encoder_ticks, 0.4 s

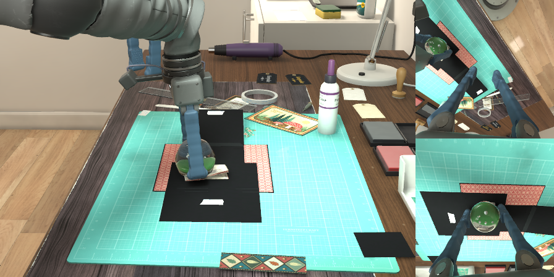R joints 76 -4 -101 61 102 -87 93, 566 98 34, 9 0 -100, -2 100 0, 66. L joints 97 53 -108 109 -118 92 -121, 493 266 160, 0 0 -100, -51 86 0, 40. Camera 463 -864 475, 12 92 -38, 99 -13 -1
2912,2005,904,2745,3212,1062,3102,66,3148,2651,821,3290,710,3091,676,40

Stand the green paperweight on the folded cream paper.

2914,1997,911,2718,3220,1055,3084,56,3148,2651,821,3291,710,3091,676,40
